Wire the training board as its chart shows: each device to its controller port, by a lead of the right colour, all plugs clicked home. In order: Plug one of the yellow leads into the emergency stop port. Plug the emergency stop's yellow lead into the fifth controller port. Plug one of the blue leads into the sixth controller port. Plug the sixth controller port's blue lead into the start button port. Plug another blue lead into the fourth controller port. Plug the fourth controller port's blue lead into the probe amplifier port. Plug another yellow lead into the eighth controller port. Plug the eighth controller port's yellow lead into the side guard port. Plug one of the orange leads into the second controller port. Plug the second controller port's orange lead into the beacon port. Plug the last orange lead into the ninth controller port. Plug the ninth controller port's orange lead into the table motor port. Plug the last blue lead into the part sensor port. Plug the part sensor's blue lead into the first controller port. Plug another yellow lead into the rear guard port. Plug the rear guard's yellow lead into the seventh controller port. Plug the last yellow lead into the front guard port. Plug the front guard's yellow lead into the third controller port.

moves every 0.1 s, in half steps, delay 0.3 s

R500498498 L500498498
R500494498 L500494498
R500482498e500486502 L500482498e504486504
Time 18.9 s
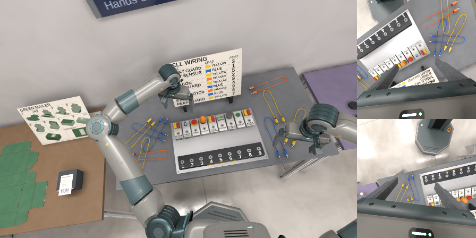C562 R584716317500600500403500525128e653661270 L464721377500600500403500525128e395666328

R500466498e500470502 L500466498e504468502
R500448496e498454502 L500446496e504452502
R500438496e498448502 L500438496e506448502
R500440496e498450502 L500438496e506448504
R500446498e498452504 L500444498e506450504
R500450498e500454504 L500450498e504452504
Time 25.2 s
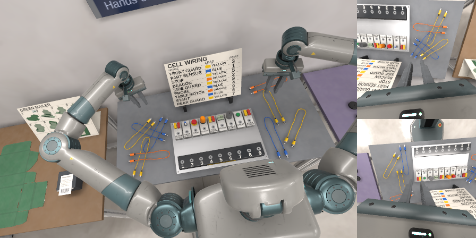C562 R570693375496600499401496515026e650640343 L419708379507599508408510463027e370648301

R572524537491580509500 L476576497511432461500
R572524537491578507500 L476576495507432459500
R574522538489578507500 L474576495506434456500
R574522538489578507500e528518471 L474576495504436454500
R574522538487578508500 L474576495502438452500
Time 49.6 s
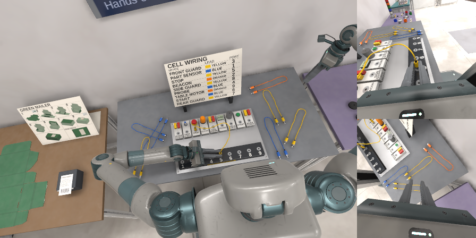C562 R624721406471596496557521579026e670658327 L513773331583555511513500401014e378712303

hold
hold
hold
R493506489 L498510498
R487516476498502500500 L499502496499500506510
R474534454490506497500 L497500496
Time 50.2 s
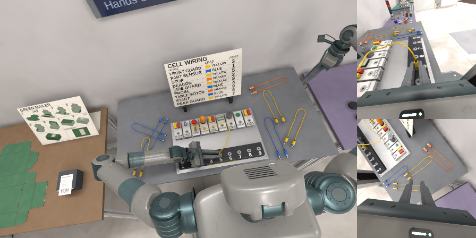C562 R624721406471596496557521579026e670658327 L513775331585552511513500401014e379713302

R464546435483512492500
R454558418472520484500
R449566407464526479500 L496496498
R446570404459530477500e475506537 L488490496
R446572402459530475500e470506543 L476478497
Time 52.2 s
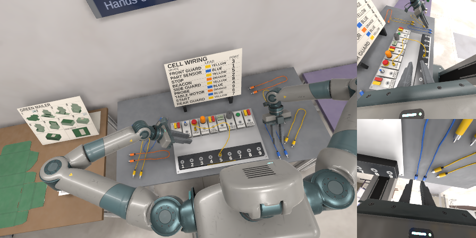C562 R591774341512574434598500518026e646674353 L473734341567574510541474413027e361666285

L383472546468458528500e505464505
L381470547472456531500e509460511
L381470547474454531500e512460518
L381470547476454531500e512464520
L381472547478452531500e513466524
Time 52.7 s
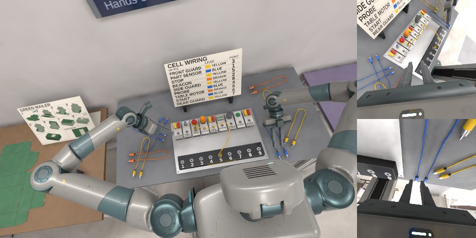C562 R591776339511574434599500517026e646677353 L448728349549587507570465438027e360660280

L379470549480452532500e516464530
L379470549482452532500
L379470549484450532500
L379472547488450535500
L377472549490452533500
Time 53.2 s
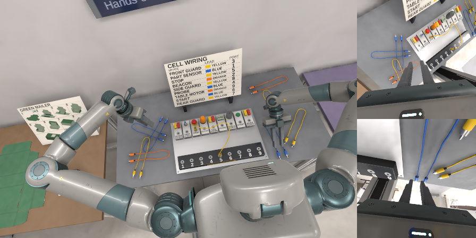C562 R591776339511574434599500517026e646676353 L423721359528596504592475471027e362652282

L375476549492456531500e521470537
L383494548495466524500e518482535
L398514541498478518500e514494532
L428530527
L458536515
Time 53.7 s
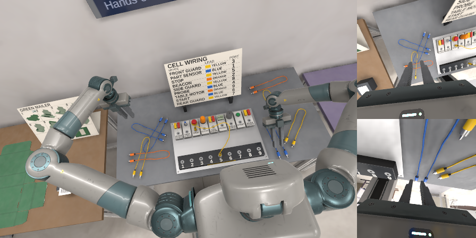C562 R592776339511574434599500517026e646676353 L397716369506600500600494506027e365646288

L483528506501498504500
R502498496 L496518501
L500508500
hold
hold
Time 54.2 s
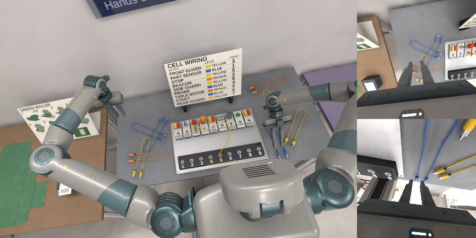C562 R591776339511574434599500517026e646676353 L386721374501600500599499513027e366647291

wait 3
L502496496
L504496497
hold
hold
L502498498
hold
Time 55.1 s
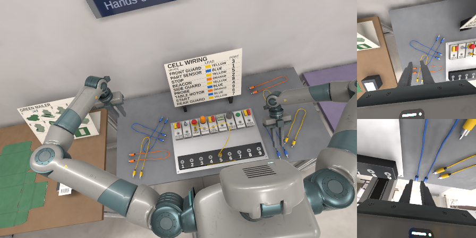C562 R592776339511574434599500517026e646676352 L386722374500600500599500513027e366647291

hold
R502512486e502520496
R506526472e512538487
R507540461500502500500e514546484
R510546457
R507540461
R506532469
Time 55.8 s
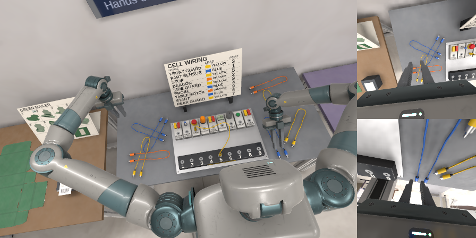C562 R592779337511574434599500517026e647679352 L386722374500600500599500513027e366647291

R502522482
R501512490
R502506496
R502504496502500500474
hold
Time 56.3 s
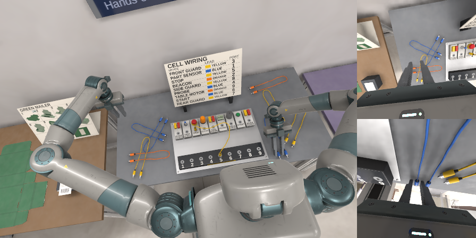C562 R593786330511574434599500516026e649685349 L386722374500600500599500513027e366647291

R502504496
hold
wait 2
R502486496
R502466496
R498430498501498506500
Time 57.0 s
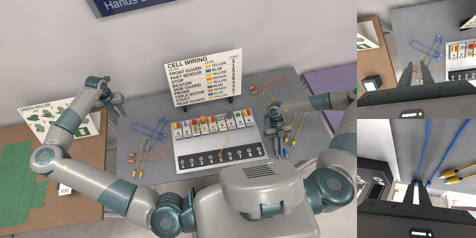C562 R593786330511575434599500516014e649685349 L386722374500600500599500513027e366647291

R492402499502494516500
R486392498506486535500
R480394497508478549500e559448447
R472402498512472562500
R462408501516468565500
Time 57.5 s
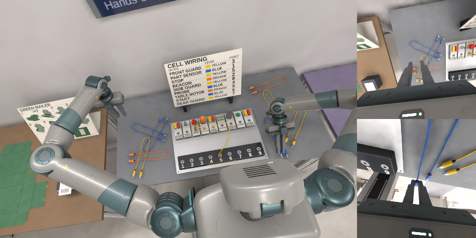C562 R592775330508576436598505518014e653680346 L386722375500600500599500513027e366647291

R449418502520466565500
R437428502524466566500
R425442501528466564500
R417452502530468562500
R411464503535468561500
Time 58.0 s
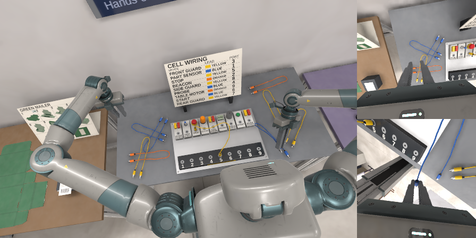C562 R584755331486582444581542541014e665672334 L386722374500600500599500513027e366647291

R408470506537468559500
R406478510541468556500e498510502
R405482514546468554500e493510507
R405486520548468552500
R404488528550468551500
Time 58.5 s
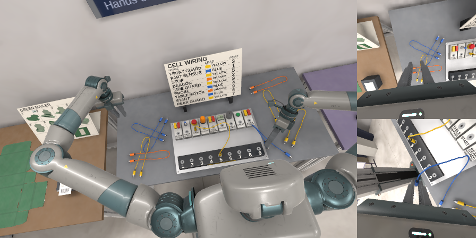C562 R566746332461582458544557570014e669672329 L386722374500600500599500513027e366647291

R404490540554470547500
R403494546557472546500
R404504540557474542500
R410522523556476537500
R427554487547482528500e473556523
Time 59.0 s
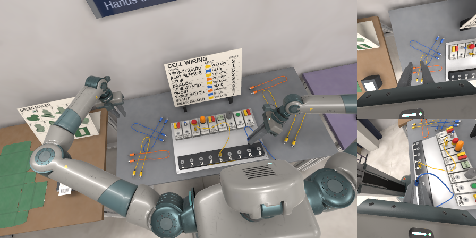C562 R546743338440576475506535593014e667676332 L386722374500600500599500513027e366647292

R445582455532488518500
R463602443517494510500
R474606450
R484588468
R492562483
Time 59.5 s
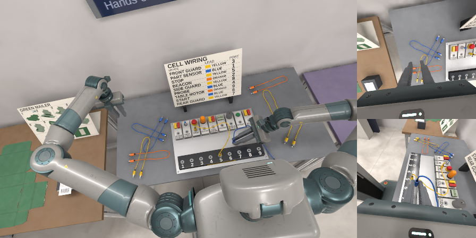C562 R530753338427568489487502599014e662686337 L386722374500600500599500513027e366647291

R497536494
R501520496
hold
R500504498
R500500498
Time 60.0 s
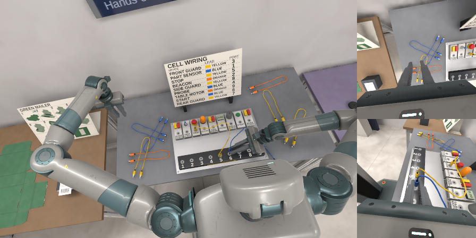C562 R527768333426567490486500599014e658700336 L386722374500600500599500513027e366647291

hold
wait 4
R500504498
R500512498e496502503
R501516496e496504503
R501516496e496506501
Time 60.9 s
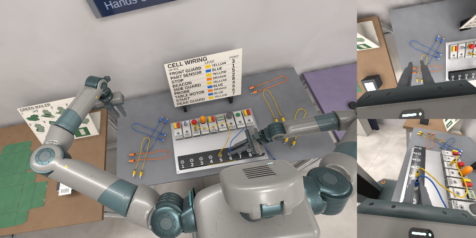C562 R526769333427567490486500599014e658701336 L386722374500600500599500513027e366647291

R501518496e496508501
R500522498e498512500
R502528498e494512501
R502532498e494514501
R502528498e494512501
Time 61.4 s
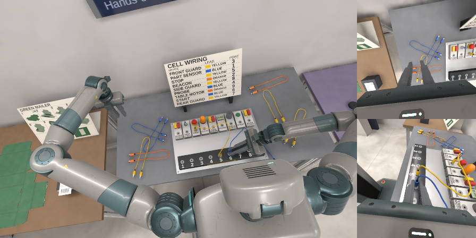C562 R526772333427567490486500599014e657702336 L386722374500600500599500513027e366647291

Re494512503
hold
hold
hold
R502508498
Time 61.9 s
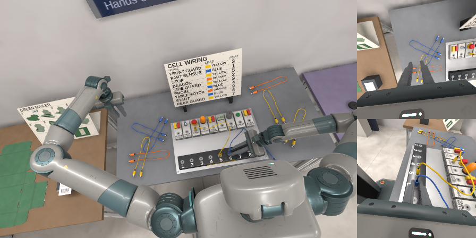C562 R526775333425565490486500599014e657703336 L386722374500600500599500513027e366647292

R502502498501500496510
R502500498
hold
hold
hold
hold
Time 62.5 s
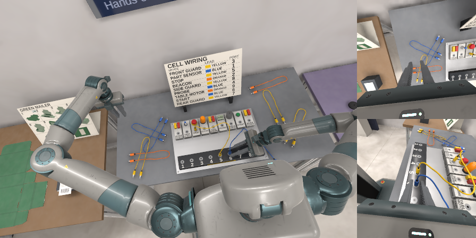C562 R526776333426566490486500599024e657704336 L386722375500600500599500513027e366647292

R502496498
R510488499
R520476501
R537448507e530442490
R549420514e542416483
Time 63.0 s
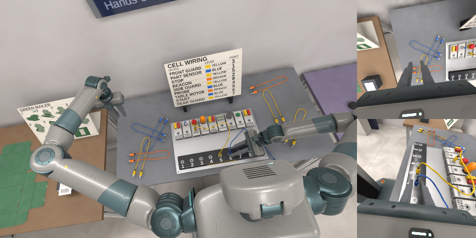C562 R527775333426567490486500599024e657704336 L386722374500600500599500513027e366647291

R554390535500502498500
R552376547495502495503
R543376544482506486500
R535388525465510475500
R536406499452516466500e487420527
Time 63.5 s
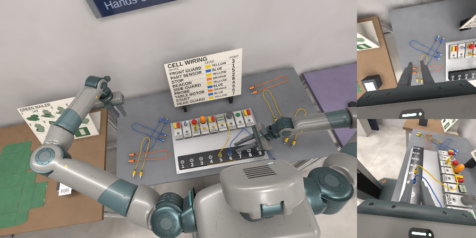C562 R535761337427567491487500599024e664691333 L386722374500600500599500513027e366647291

R545424478449520457500e482428528
R561448465448524453500e486438518 Le501500504
R575470463450524449500
R585492468452526448500
R587506479457526444500
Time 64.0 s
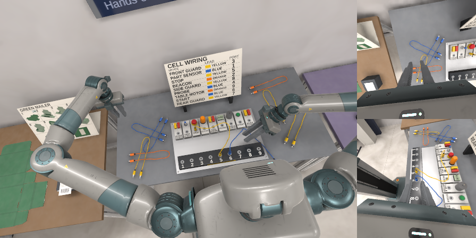C562 R544740340440577478501528596027e666673334 L386722375500600500599500513027e366647292

R586518487459528442500
R584528493463528439500
R577540494466528437500e462484542
R571550495470528436500e453486550
R563562498474528434500
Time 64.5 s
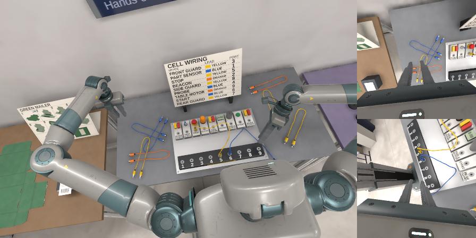C562 R561739335466585460534551579027e664665335 L386722374500600500599500513027e366647291

R555568497478528433500
R547574496483528431500
R539576495487526430500
R535578490491526430500
R532580486494522435500
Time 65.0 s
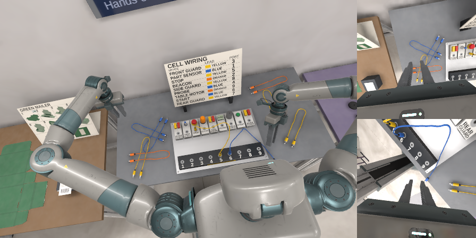C562 R575751334496584446571540557027e655664345 L386722374500600500599500513027e366647291

R529580479498518449500e434556542
R525574475501510464500e463560523
R521560475
R517542478501502492500
R510524485
